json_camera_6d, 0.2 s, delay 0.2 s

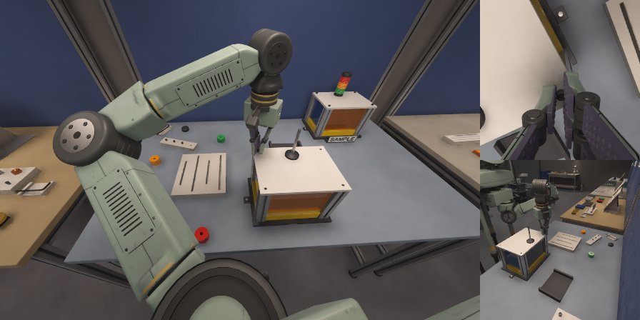R 57 -38 488, 0 71 70, -91 -30 30, 6. Base. Camera 501, 0 -71 -70
{"arm": {"position": [0.057, -0.038, 0.488], "rotation": [-0.423, 0.636, -0.645, -0.906, -0.296, 0.302], "gripper": 0.006}, "base": [0.000, 0.000, 0.000]}

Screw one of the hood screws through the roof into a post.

{"arm": {"position": [0.057, -0.038, 0.488], "rotation": [-0.827, 0.398, -0.398, -0.563, -0.583, 0.586], "gripper": 0.019}, "base": [0.000, 0.000, 0.000]}
